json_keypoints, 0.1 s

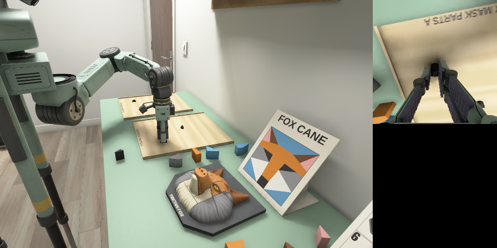R 547 -124 884, 0 0 -100, 41 91 0, 14. Base. Camera 216 -781 1311, 50 74 -45, 83 -55 2
{"arm": {"points": [546.4, -124.3, 1003.6, 539.7, -139.5, 883.5, 553.7, -108.2, 883.7]}, "base": [0.0, 0.0, 0.000]}

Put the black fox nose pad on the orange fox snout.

{"arm": {"points": [546.5, -124.8, 1009.6, 541.0, -137.2, 889.6, 552.7, -111.5, 889.7]}, "base": [0.1, 0.2, 0.000]}
